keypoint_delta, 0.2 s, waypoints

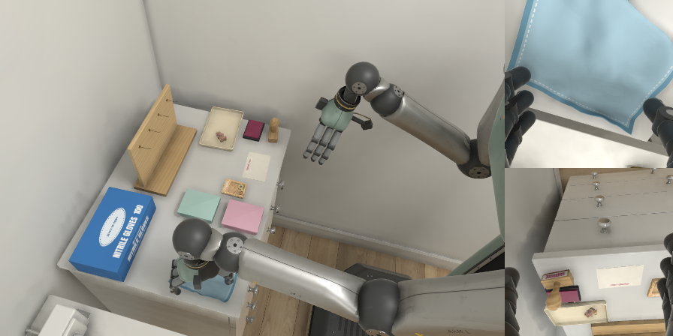R 217 788 683, -24 97 7, -26 0 -97, 126, tips 0 -75 145, 23 74 147, 0 74 147, -23 74 147. L -86 876 299, 1 100 0, 100 -1 3, 101, tips 0 60 145, 23 -59 147, 0 -59 147, -23 -59 147. Camera 1714, 3 81 59, 100 -4 0

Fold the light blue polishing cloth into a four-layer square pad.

R500500500 L500499501482500514516499482t500493500i500510500m500510500r500511500
